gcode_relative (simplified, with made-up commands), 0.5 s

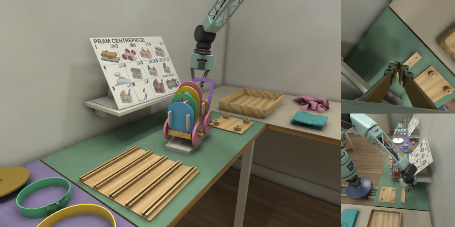R 935 -337 111, 6 9 -99, -80 -59 -10, 5. Base. Camera 302 731 462, 57 -75 -34, -80 -61 0

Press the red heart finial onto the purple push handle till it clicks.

G91 G1 X-47.6 Y40.1 Z93.6 A7.1 B-6.9 C26.7 S0.0
